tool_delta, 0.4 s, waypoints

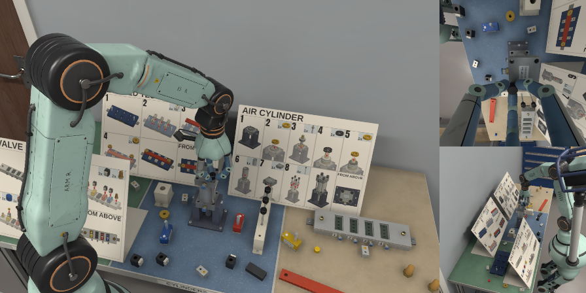R -20 756 727, -1 100 -1, 71 1 70, 13, tips 0 -14 147, 12 7 147, -13 7 146. Base. Camera 979, 0 67 74, 100 0 0

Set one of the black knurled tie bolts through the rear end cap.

R500500503499500500487t500508496i491493494m508495495 B500500500
